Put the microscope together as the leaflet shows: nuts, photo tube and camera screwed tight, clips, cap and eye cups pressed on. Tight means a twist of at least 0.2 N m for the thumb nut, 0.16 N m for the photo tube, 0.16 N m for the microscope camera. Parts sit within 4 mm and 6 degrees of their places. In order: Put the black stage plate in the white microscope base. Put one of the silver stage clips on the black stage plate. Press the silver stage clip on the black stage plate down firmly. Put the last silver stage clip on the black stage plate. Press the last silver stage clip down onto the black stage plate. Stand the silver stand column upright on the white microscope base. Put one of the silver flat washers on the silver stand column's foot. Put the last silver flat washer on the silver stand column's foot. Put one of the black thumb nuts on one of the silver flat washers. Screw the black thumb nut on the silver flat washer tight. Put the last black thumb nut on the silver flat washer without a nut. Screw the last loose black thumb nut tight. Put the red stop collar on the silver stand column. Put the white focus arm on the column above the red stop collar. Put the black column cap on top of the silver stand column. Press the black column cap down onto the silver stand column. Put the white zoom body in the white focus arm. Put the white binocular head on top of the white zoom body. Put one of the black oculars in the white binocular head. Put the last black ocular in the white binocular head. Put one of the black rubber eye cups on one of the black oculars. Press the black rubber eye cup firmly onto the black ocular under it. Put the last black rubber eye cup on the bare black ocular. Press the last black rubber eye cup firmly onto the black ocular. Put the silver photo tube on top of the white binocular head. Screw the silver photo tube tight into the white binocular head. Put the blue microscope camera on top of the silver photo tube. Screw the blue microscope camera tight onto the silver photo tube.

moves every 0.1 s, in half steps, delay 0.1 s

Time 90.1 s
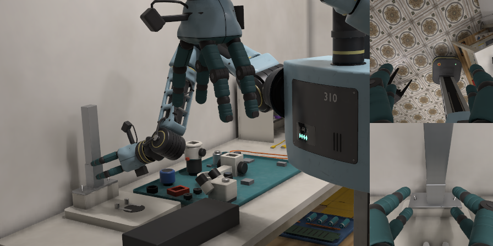C512 R445609640424536553557499582062t519461631i519539631m481539631r481461631e511525646 L508535444500600500455500590112t519566631i519434631m481434631r481566631e577515443

R512498514 B501500505
R507498510
hold
hold
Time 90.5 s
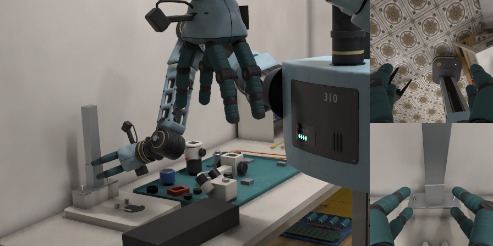C512 R445609641424536554558499582062t519461631i519539631m481539631r481461631e510524644 L509535443500600500454500589112t519566631i519434631m481434631r481566631e578515442

hold
hold
R515496490497514499500t500507500i500493500m500493500r500507500
R530492480496532496500t500512500i500488500m500488500r500512500
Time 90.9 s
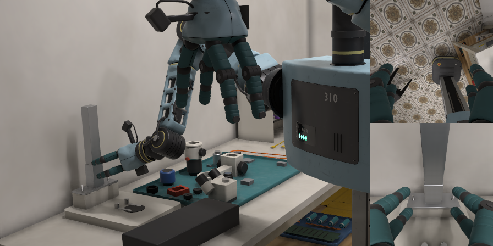C512 R445609641424536555558499581062t519461631i519539631m481539631r481461631e510523644 L509535443500600500454500589112t519566631i519434631m481434631r481566631e578515442

R541492470489558492500t500512500i500488500m500488500r500512500
R545492464485578488500t500512500i500488500m500488500r500512500e477604530
R543496470479594486500t500512500i500488500m500487500r500512500e459598507
R542498477477602485500t500512500i500488500m500487500r500512500e443544466
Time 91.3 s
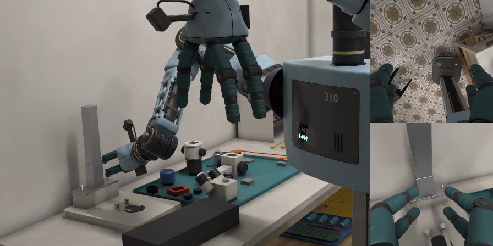C512 R452608636447543573581501558033t519476631i519526631m481526631r481475631e508532647 L510535443500600500454500589112t519566631i519434631m481434631r481566631e578515443

R540500478474606488500i500488500m500488500r500512500e436486431
R538500472474606493500t500505500i500495500m500494500r500505500e442454415
R535500471473608500500t500503500i500495500m500495500r500505500e457450423
R533500477471608505500t500505498i500493497m500493497r500506497e472466445
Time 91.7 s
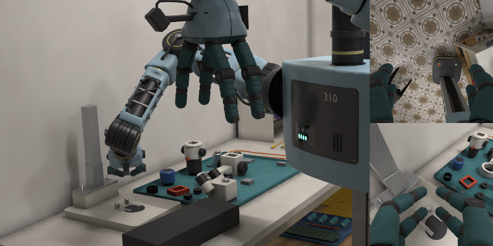C512 R459608633499556583600499502012t519487631i519515631m481514632r481486631e499535640 L509535443500600500454500589112t519566631i519434631m481434631r481566631e578515443

R530502485471608510500t500501500i500497500m500498500r500502500e487484475
R531504491473608513500e501506506
R530506498477608516500t500499501e514524533
R532508506480608519500m500501500e530534555
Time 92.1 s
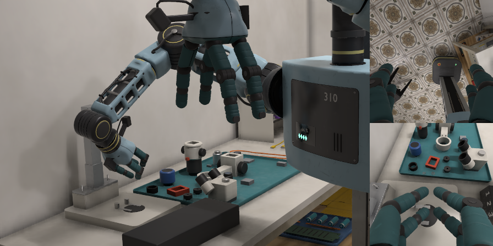C512 R465609630541569560583500444007t519488631i519511631m481511631r481489631e496531634 L509535443500600500454500589112t519566631i519434631m481434631r481566631e578514442

R533510512483608520500e547542571
R533512517487608522500e556534571
R530516521490608525500e564518564
R529516521495606525500e567488549
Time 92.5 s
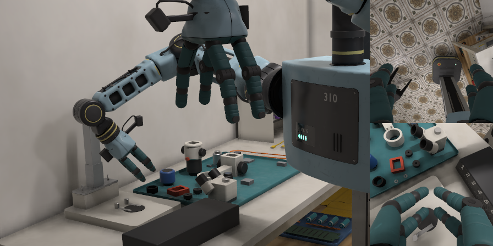C512 R470611631557580520534500406007t519488631i519511631m481512631r481488631e503537645 L509535443500600500454500589112t519566631i519434631m481434631r481566631e578515442

R527516522499606525500e566462534
R527516527504606525500
R524516530508606525500
R522516534512606523500
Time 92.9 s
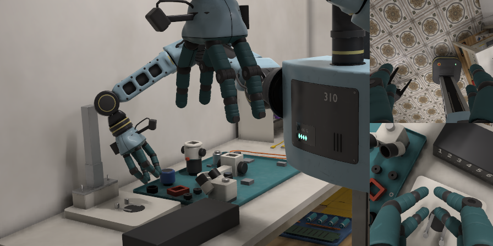C512 R474615634546588487473500404007t519488631i519511631m481512631r481488631e515532652 L509535443500600500454500589112t519566631i519434631m481434631r481566631e578515442

R520516535515608521500
R517518534517608521500
R516518532521608519500
R514518533523606515500e551464495
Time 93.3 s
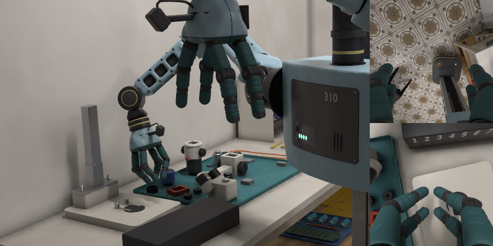C512 R476618639521594474422500438007t519488631i519511631m481512631r481488631e525522652 L509535443500600500454500589112t519566631i519434631m481434631r481566631e578515442

R515520535525606510500e540472495
R513520536528606506500e530476492
R516522537528606502500e506472481
R516524537528606497500e488474477
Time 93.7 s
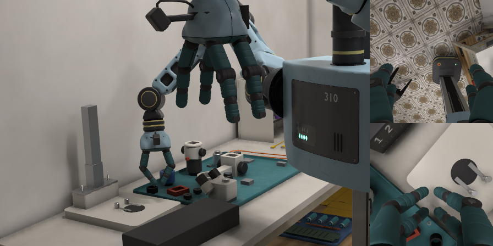C512 R477622646502598482400501495007t519488631i519511631m481512631r481488631e532516651 L510535443500600500454500589112t519566631i519434631m481434631r481566631e578515443

R515528539524602495500e465478471
R513532540523596493500e451486469
R513536543517570494500e452500480
R511538539511542495500
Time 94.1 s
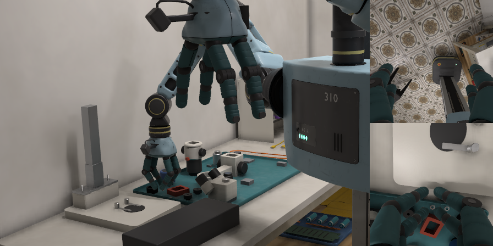C512 R479627653499600496414501550007t519488631i519511631m481512631r481488631e529512647 L509535443500600500454500589112t519566631i519434631m481434631r481566631e578515443

R510528529
hold
R504504504
hold
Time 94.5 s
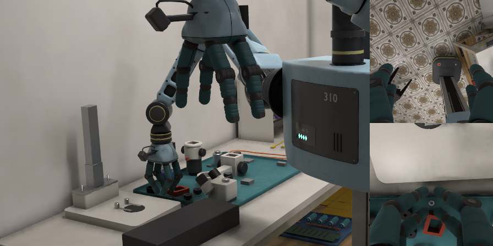C512 R480632658500600499421501561007t519488631i519511631m481512631r481488631e524514647 L509535443500600500454500589112t519566631i519434631m481434631r481566631e578515443

hold
hold
R504512503501502502500
R505524506
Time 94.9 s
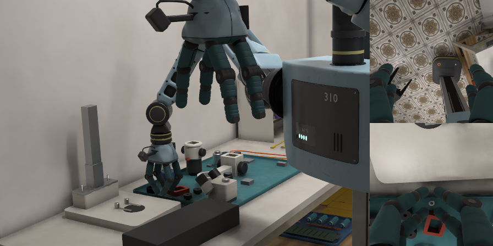C512 R480632657500600499421501561007t519488631i519511631m481512631r481488631e524515647 L509535443500600500454500589112t519566631i519434631m481434631r481566631e578515443

R505530506
R504528504
R504518500
hold
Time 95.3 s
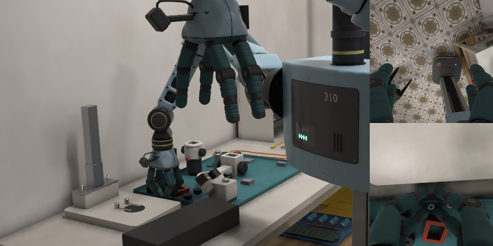C512 R481637658500600500421500561007t519488631i519511631m481512631r481488631e522517648 L509535443500600500454500589112t519566631i519434631m481434631r481566631e578515443

hold
hold
hold
Rt500505500i500495500m500495500r500504500
hold
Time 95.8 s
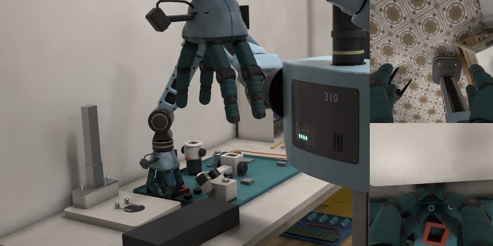C512 R481637658500600500421500561007t519489631i519511631m481512631r481489631e522518648 L509535443500600500454500589112t519566631i519434631m481434631r481566631e578515443

Rt500505500i500495500r500504500
Rt500504500i500496500m500495500r500504500
Rt500504498i500494497m500495498r500505498
Rt500513494i500481490m500482491r500518491
Rt500521487i500468479m500470480r500530480
Rt500526482i500462470m500463471r500537471
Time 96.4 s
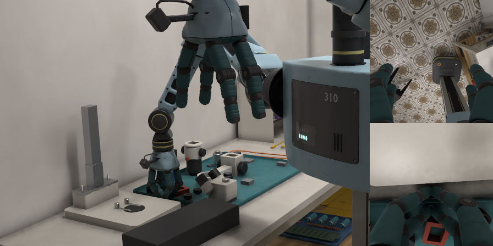C512 R481637658500600500421500561000t519495631i519506631m481506631r481494630e522518648 L509535443500600500454500589112t519566631i519434631m481434631r481566631e578515443

hold
hold
R503492501i500462470
R503484501
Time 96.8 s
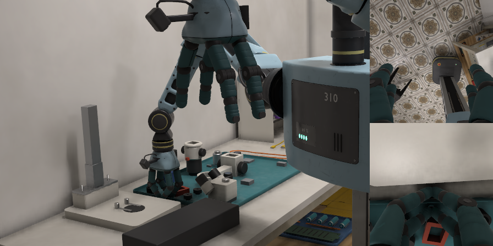C512 R481638658500600500421500561000t519496630i519505631m481505630r481494630e522518648 L509535443500600500454500589112t519566631i519434631m481434631r481566631e578515443

R502478499
R501474497
R499474498
R502476499
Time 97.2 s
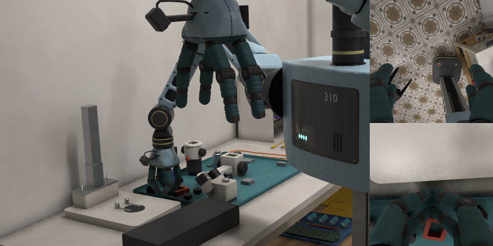C512 R481635658500600500421500561000t519496630i519505631m481505630r481494630e523516647 L509535443500600500454500589112t519566631i519434631m481434631r481566631e578515443

R502484499
Rm500464471
R502496499
hold
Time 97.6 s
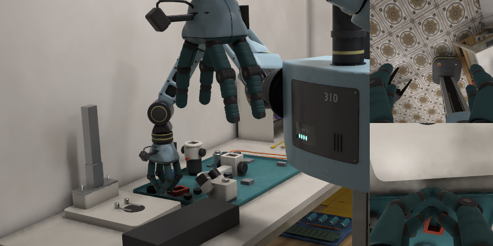C512 R481632658500600500421500561000t519496630i519505631m481505630r481494630e525514647 L509535443500600500454500589112t519566631i519434631m481434631r481566631e578515443

hold
Re505504506
Re524514521
Re540526536
Re551536544
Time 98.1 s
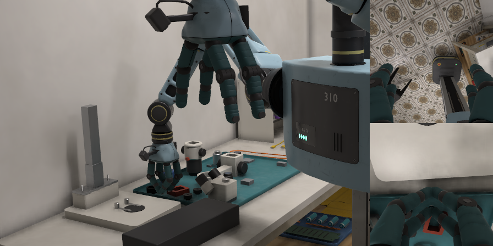C512 R481632658500600500421500561000t519496630i519505631m481505630r481494630e526515648 L509535443500600500454500589112t519566631i519434631m481434631r481566631e578515443

Re554544545
Re554550545
Re555556542
Re553560538
